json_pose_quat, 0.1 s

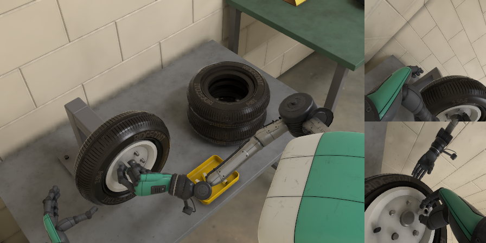R 587 -25 303, 99 -16 0, 16 97 15, 14, tips 15 32 124, 25 60 127, 6 62 125, -10 43 56, -22 42 51. L 646 126 274, 19 -98 -1, -98 -19 1, 96, tips 15 21 118, 21 -115 119, 4 -115 120, -13 -116 117, -28 -113 96. Base. Camera 25 358 1208, 45 -50 -74, -77 -64 -4
{"right": {"position": [0.587, -0.025, 0.303], "rotation": [0.707, 0.112, 0.699, -0.003], "gripper": 0.014, "thumb": [0.015, 0.032, 0.124], "index": [0.025, 0.060, 0.127], "middle": [0.006, 0.062, 0.125], "ring": [-0.010, 0.043, 0.056], "little": [-0.022, 0.042, 0.051]}, "left": {"position": [0.646, 0.126, 0.274], "rotation": [0.451, 0.551, -0.449, 0.540], "gripper": 0.096, "thumb": [0.015, 0.021, 0.118], "index": [0.021, -0.115, 0.119], "middle": [0.004, -0.115, 0.120], "ring": [-0.013, -0.116, 0.117], "little": [-0.028, -0.113, 0.096]}, "base": [0.000, 0.000, 0.000]}

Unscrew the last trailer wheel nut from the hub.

{"right": {"position": [0.588, -0.024, 0.303], "rotation": [0.691, 0.258, 0.661, 0.142], "gripper": 0.022, "thumb": [0.015, 0.027, 0.124], "index": [0.024, 0.066, 0.126], "middle": [0.006, 0.068, 0.125], "ring": [-0.010, 0.042, 0.057], "little": [-0.022, 0.041, 0.052]}, "left": {"position": [0.646, 0.126, 0.275], "thumb": [0.015, 0.020, 0.118], "index": [0.021, -0.114, 0.119], "ring": [-0.013, -0.115, 0.117], "little": [-0.028, -0.112, 0.097]}}
